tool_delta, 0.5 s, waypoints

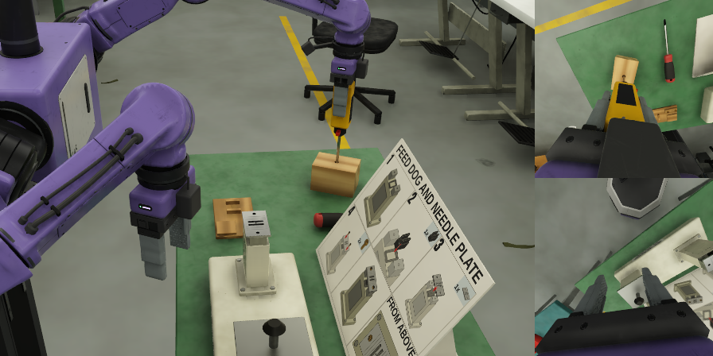R -124 541 685, 0 100 0, 34 0 94, 62. L 185 595 1307, 0 100 0, -32 0 -95, 46. Base. Camera 812, 1 52 86, 100 -2 0

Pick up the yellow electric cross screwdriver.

R501500500 L499501483501500499490 B500500500
